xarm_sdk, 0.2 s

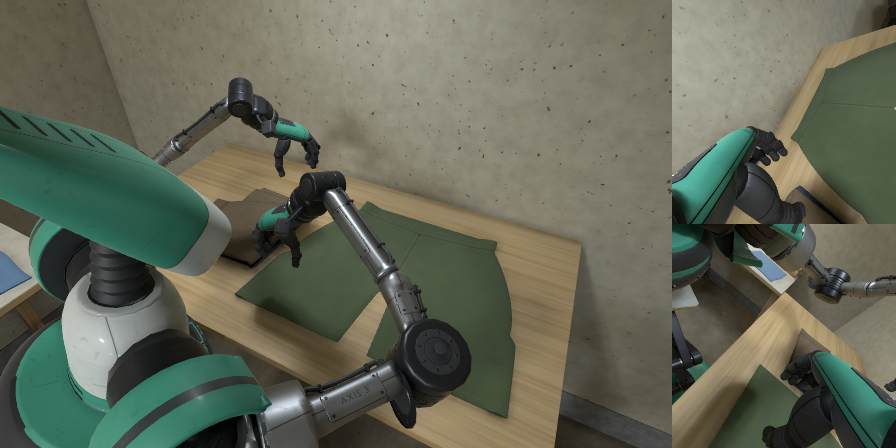R 357 116 169, 0 -1 -100, -42 91 -1, 64, tips 15 7 124, 21 86 126, 4 87 125, -12 87 122, -28 94 107. L 518 285 241, 3 5 -100, -99 16 -2, 64, tips 15 -7 124, 21 -86 126, 4 -87 125, -12 -87 122, -28 -94 107. Base. Camera 79 -460 762, 46 62 -63, 80 -60 -1
right.set_servo_cartesian([357.3, 115.9, 169.3, -179.6, -0.4, -155.4])
right.set_gripper_position(568)
right.move_thumb(15.2, 7.1, 124.4)
right.move_index(20.9, 85.8, 125.6)
right.move_middle(4.1, 86.7, 125.3)
right.move_ring(-12.4, 86.7, 121.7)
right.move_little(-27.7, 93.6, 107.5)
left.set_servo_cartesian([518.5, 285.0, 241.3, -178.8, 3.3, -99.0])
left.set_gripper_position(567)
left.move_thumb(15.3, -7.2, 124.4)
left.move_index(20.9, -85.8, 125.6)
left.move_middle(4.1, -86.6, 125.3)
left.move_ring(-12.4, -86.8, 121.6)
left.move_little(-27.6, -93.6, 107.5)
base.move(0.0, 0.0, 0.0)

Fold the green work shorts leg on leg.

right.set_servo_cartesian([349.8, 130.1, 162.7, -179.7, -0.4, -155.4])
right.set_gripper_position(498)
right.move_thumb(15.2, 17.1, 123.9)
right.move_index(20.9, 81.9, 125.6)
right.move_middle(4.1, 84.3, 125.3)
right.move_ring(-12.5, 82.6, 121.6)
right.move_little(-27.7, 84.1, 109.0)
left.set_servo_cartesian([538.5, 282.2, 234.8, -178.2, 5.4, -104.4])
left.set_gripper_position(497)
left.move_thumb(15.3, -17.1, 123.9)
left.move_index(20.9, -81.9, 125.6)
left.move_middle(4.1, -84.1, 125.3)
left.move_ring(-12.4, -82.8, 121.6)
left.move_little(-27.6, -84.1, 109.0)
base.move(0.0, 0.1, 0.0)
